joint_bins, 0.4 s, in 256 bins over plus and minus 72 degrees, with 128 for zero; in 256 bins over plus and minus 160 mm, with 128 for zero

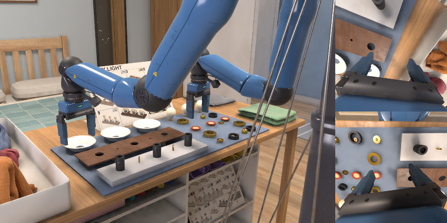R joints 1 -1 113 0 -112 1, 420 -219 929, 0 0 -100, 3 100 0, 94. L joints 2 27 75 0 -102 -4, 594 231 925, 0 0 -100, 5 100 0, 94. Torso joints 758. Base. Camera -226 811 1319, 58 -75 -31, -79 -61 0

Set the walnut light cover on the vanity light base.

129 141 102 128 141 138 86 128 133 106 128 144 113 70 128 128 128 128
